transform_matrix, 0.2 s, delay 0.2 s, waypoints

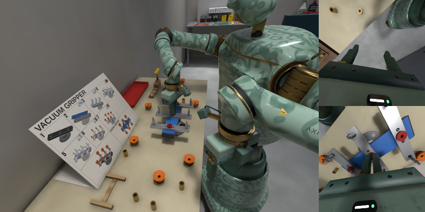R 404 -33 104, 0 0 -100, 75 66 0, 8. L 361 357 182, 0 -1 -100, -98 -22 0, 74. Base. Camera 545 597 566, -10 -83 -55, -98 17 -7
right matrix: -0.661 0.751 0.002 0.404 0.751 0.661 -0.004 -0.033 -0.004 -0.001 -1.000 0.104; gripper: 0.008
left matrix: 0.215 -0.977 0.003 0.361 -0.977 -0.215 -0.008 0.357 0.008 -0.001 -1.000 0.182; gripper: 0.074
base: 0.000 0.000 0.000

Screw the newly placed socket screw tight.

right matrix: 0.141 0.990 0.005 0.403 0.990 -0.141 -0.005 -0.034 -0.004 0.005 -1.000 0.104; gripper: 0.000
left matrix: 0.214 -0.977 -0.003 0.361 -0.977 -0.214 -0.011 0.356 0.010 0.005 -1.000 0.182
base: 0.000 0.000 0.001
